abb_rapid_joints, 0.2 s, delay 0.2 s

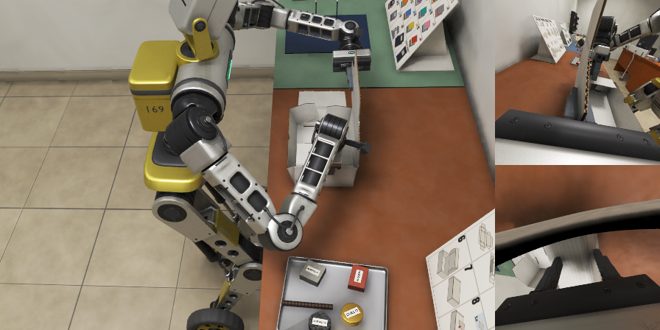R joints 43 28 -57 114 -118 89 -112, 365 -26 90, 1 37 -93, 1 -93 -37, 59. L joints 30 56 -38 85 141 -72 86, 435 200 165, 3 -98 -21, -100 -2 -3, 3. Torso joints 386. Base. Camera 298 -1066 1221, -11 67 -74, 99 8 -7
T_ROB_R: MoveAbsJ [42.8,28.4,-57.0,114.0,-118.4,89.4,-112.2], vmax, fine, tool0;
T_ROB_R: g_MoveTo 59.3;
T_ROB_L: MoveAbsJ [29.7,56.4,-38.0,85.0,140.8,-72.1,86.1], vmax, fine, tool0;
T_ROB_L: g_MoveTo 2.5;
Set_torso [386.1];
Set_base [0.0,0.0,0.0];

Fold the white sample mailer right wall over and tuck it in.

T_ROB_R: MoveAbsJ [42.8,27.8,-59.1,111.9,-120.2,90.5,-112.3], vmax, fine, tool0;
T_ROB_R: g_MoveTo 57.2;
T_ROB_L: MoveAbsJ [30.0,56.3,-38.1,84.9,140.9,-72.2,86.5], vmax, fine, tool0;
T_ROB_L: g_MoveTo 0.0;
Set_torso [384.9];
